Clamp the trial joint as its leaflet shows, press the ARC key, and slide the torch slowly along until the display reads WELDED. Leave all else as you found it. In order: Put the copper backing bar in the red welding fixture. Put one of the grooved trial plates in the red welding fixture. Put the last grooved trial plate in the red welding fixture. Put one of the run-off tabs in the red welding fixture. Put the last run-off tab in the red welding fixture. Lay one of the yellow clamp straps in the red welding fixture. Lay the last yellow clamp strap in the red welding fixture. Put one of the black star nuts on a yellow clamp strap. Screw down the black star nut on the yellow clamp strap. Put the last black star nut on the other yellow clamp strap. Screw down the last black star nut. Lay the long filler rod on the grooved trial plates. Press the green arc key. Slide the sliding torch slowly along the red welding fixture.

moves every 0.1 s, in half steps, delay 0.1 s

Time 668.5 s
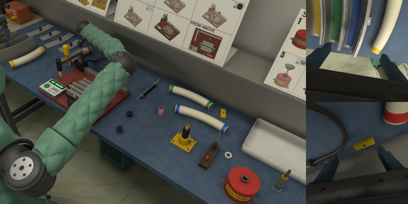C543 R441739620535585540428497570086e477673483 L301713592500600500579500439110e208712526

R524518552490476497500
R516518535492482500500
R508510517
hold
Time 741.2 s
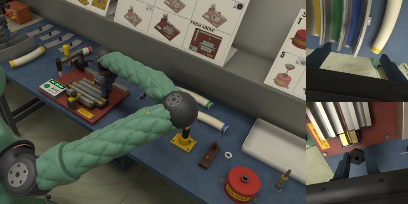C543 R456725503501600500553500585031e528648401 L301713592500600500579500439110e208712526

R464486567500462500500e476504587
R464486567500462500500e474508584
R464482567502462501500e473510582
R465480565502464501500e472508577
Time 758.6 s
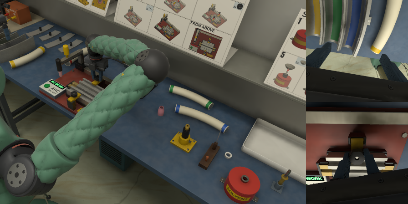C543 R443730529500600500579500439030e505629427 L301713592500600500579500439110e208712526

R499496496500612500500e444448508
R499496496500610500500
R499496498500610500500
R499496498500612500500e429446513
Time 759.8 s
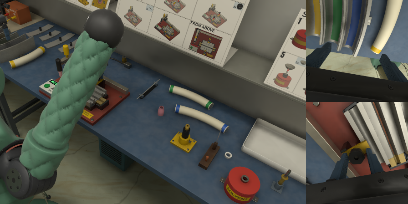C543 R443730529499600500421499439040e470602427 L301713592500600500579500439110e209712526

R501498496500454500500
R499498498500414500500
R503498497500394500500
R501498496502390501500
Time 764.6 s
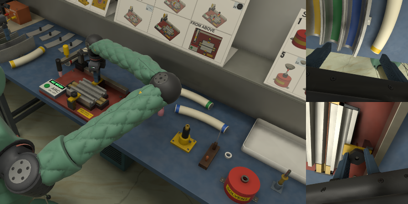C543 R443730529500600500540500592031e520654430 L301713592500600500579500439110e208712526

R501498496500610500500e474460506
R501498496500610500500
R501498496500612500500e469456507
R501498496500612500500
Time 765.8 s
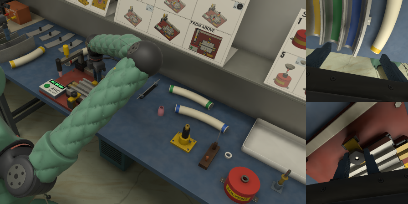C543 R443730529500600500539500408031e498622426 L301713592500600500579500439110e208712526

R499498496500610500500
R499498496500612500500
R499498498500610500500e417448516
R499498498500612500500
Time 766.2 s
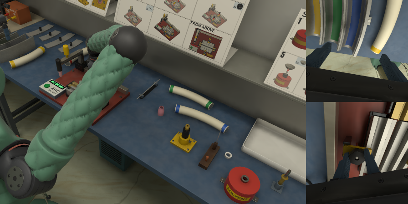C543 R443730529499600500461500408031e483610426 L301713592500600500580500439110e208712526

R499496498498606499510
R499496496498564499500
R499496498500526500500
R503498497
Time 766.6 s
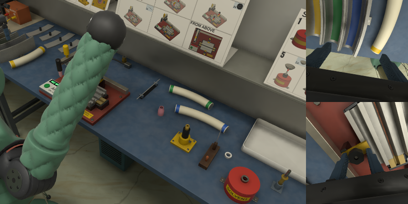C543 R442730529500600500421500439041e471603427 L300713592500600500580500439110e209712526

R503498497500492500500
R501498496500454500500
R499498498500414500500
R501498498500392500500
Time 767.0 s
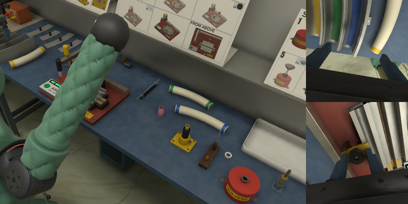C543 R443730529500600500443500418041e478607426 L301713592500600500579500439110e209712526

R503498497500386500500
R501496496500388500500
R499496496502390501500
R499498498502390501500
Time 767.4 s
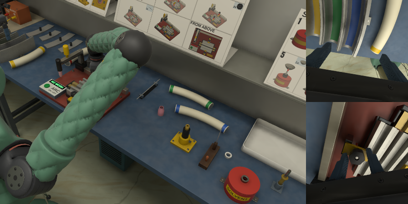C543 R443730529500600500521500402041e495619426 L301713592500600500579500439110e209712526

R499498498500386500500e555566518
R501498498500390500500
R501498496500388500500e543560517
R501500496500390500500
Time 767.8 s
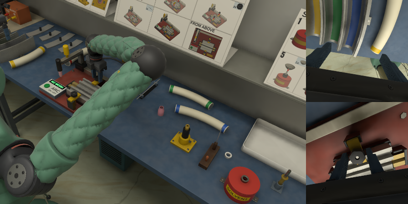C543 R443730529500600500585500448041e506631427 L301713592500600500580500439110e208712526

R499498498500388500500
R501498498500388500500e533558517
R501498498500390500500
R501498496500390500500e527554515
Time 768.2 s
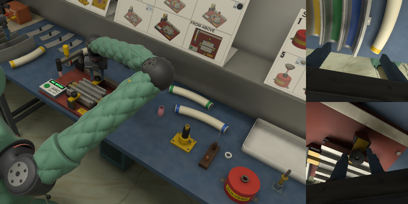C543 R443730529500600500597500526041e514643428 L301713592500600500579500439110e208712526

R499498496499388502500
R501496498499388502500e521550516
R501498498502386501500
R501498498502390501500e516546517
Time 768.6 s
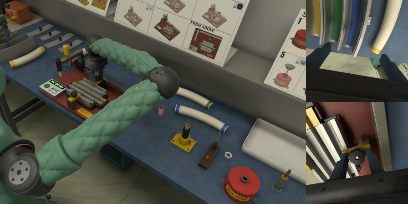C543 R443730529500600500548500588041e519652429 L301713592500600500579500439110e209712526

R499498496500388500500
R501496498500388500500e512544518
R501498498500386500500
R501498498500386500500e510544517
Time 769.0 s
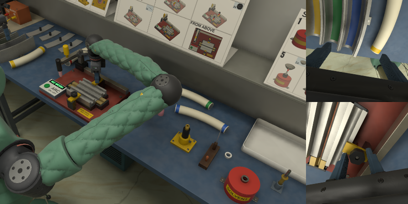C543 R443730529500600500469500595041e523661431 L301713592500600500580500439110e208712526

R501498496500388500500
R499498496500390500500e506538516
R501498496500390500500
R501498498500390500500e504536516
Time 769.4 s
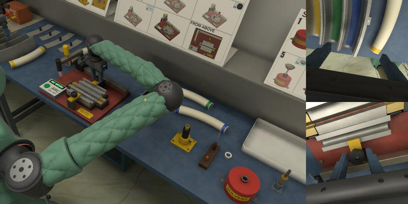C543 R443730528500600500410500543041e525669432 L301713592500600500579500439110e208712526

R501498498500394500500
R499498498500432500500
R499496498500476500500
hold
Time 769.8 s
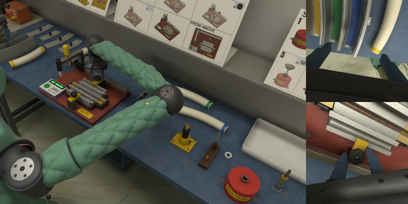C543 R443730529500600500400500494041e526673433 L301713592500600500579500439110e208712526

hold
R501498496502500501460
hold
R501498496500500500500
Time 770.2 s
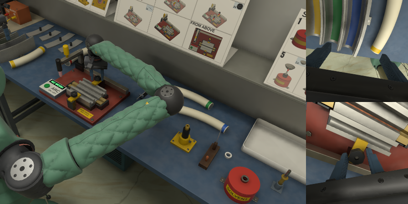C543 R443730529500600501400500494031e526673433 L301713592500600500579500439110e208712526

hold
R501498498500508500500
R501498498500544500500e492488508
R501498498500584500500
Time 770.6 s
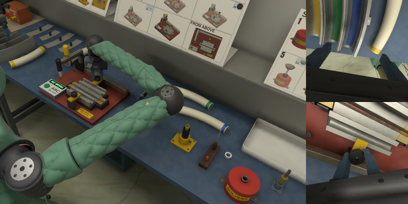C543 R443730529500600500401500515031e526672433 L301712592500600500579500439110e208712526

R501498498500606500500e486472507
R501498498500608500500
R501498498500610500500e484468504
R501498496500610500500
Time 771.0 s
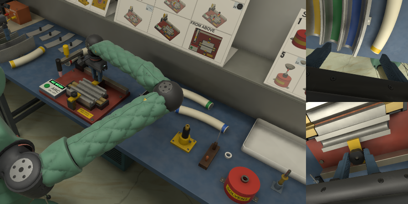C543 R443730529500600500434500575031e524665432 L301713592500600500580500439110e208712526

R501498496500610500500e484468504
R501498496500612500500
R501498496500610500500e480464505
R501498496500612500500
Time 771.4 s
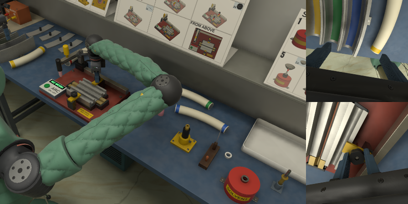C543 R443730529500600500508500600031e521657430 L301713592500600500580500439110e208712526

R501498496500610500500e478462505
R501498496500612500500
R501498496500610500500e474462506
R501498496500612500500
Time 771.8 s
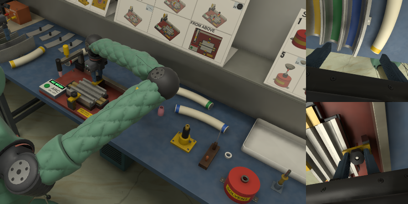C543 R443730529500600500577500564031e517648429 L301713592500600500579500439110e208712526

R501498496500610500500e470458505
R501498496500612500500
R499498496500612500500e466454506
R499498496500612500500
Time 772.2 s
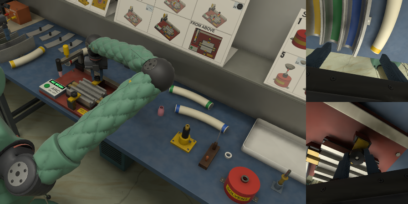C543 R443730529500600500599500488031e511638428 L301713592500600500579500439110e208712526

R499498496500610500500e459452506
R499498496500610500500
R499498496500610500500e450448508
R499498496500610500500
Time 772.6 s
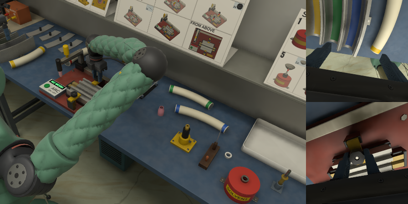C543 R443730529500600500561500421031e502627427 L301713592500600500580500439110e208712526

R499498496500610500500
R499498496500612500500e435448510
R499498496500610500500
R499498498500612500500
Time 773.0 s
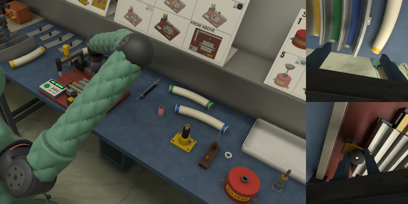C543 R443730529499600500486500401031e490615426 L301713592500600500579500439110e208712526

R501498498500612500500
R501498496500606500500
R501498496500568500500
hold
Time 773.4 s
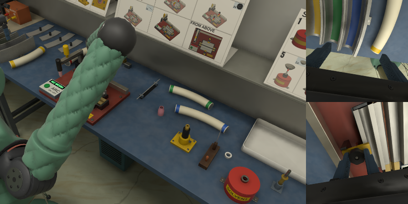C543 R443730529500600501429500430031e477606427 L301713592500600500579500439110e209712526

R501496496500510500500
hold
hold
R501496496500502500510
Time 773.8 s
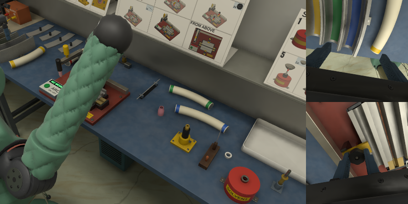C543 R443730529500600501426500432030e476606426 L301713592500600500579500439110e209712526

R501496496500502500509
hold
hold
hold
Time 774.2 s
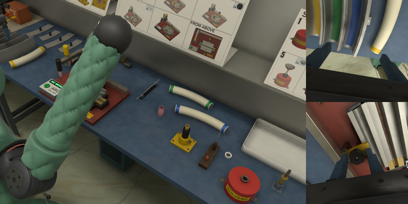C543 R443730528500600501426500433039e476605426 L301713592500600500579500439110e209712526

hold
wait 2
R501476498
R501454496
R509452490500492500500
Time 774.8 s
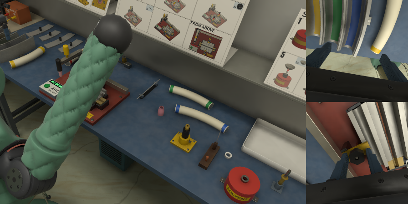C543 R443726529500600501426500433039e476604424 L301713592500600500579500439110e209712526

R521468483500484500500
R537484477502474501500
R549494471502466499500
R557496471501460498500
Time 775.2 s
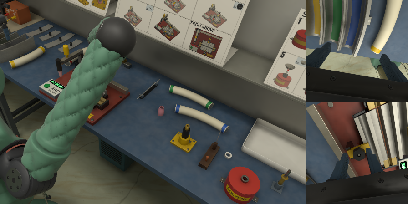C543 R448722525500600501436501423039e484606417 L301713592500600500579500439110e209712526

R558492474501460498500e569540474
R558488474501462498500e595562469
R561488472502462499496e604576467
R562490475502462499500e593576468
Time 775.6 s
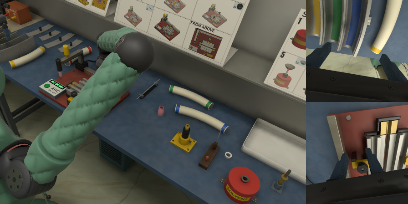C543 R460720520500600502460502408039e502616408 L301713592500600500580500439110e208712526

R560494474503462497500e584578470
R556500473501462496500e567566472
R555506473501462496500
R555516471501462496500
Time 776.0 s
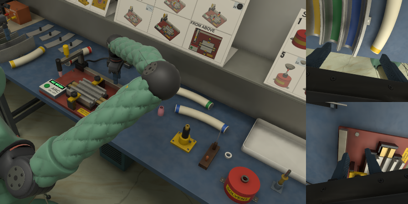C543 R473720515501600503487504401035e517629398 L301713592500600500580500439110e208712526

R553522472503462497500
R553530472503462497500
R550534476501462496500
R546536481502462494500
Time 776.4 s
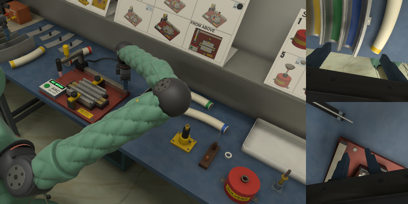C543 R484726510502600506515505401035e524638391 L301713592500600500580500439110e208712526

R544536489502462494500e524534494
R542532496501462496500e520532503
R540528506501462496500e518532511
R539526516501462496500e513532520
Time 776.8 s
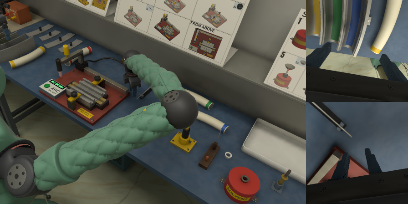C543 R493733509504600507542505409035e529644389 L301713592500600500580500439110e208712526

R537520526499462496500
R534514538499462496500
R531508547499462496500
R529504555499462498500
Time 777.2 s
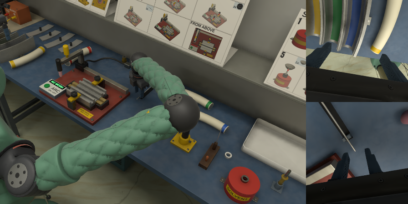C543 R500738516505600507565503424035e531650394 L301713592500600500580500439110e208712526

R529502557499464498500
R521508547499472498500
R514512535499480498500
R508508517501490498500
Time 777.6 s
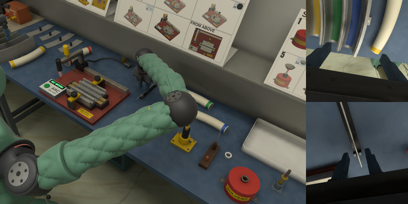C543 R505740527504600506581500442035e530654403 L301713592500600500579500439110e208712526

hold
hold
hold
R514502518510500494500e495500517
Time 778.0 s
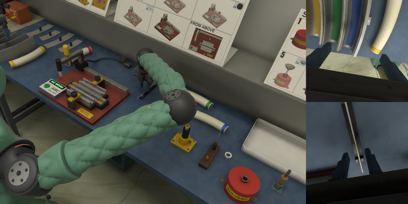C543 R506740528505600507583500444035e531654404 L301712592500600500579500439110e208712526

R526506536518500488500e494502521
R531510541520500487500e496506522
R526514536519498489500
R517520521512498493500
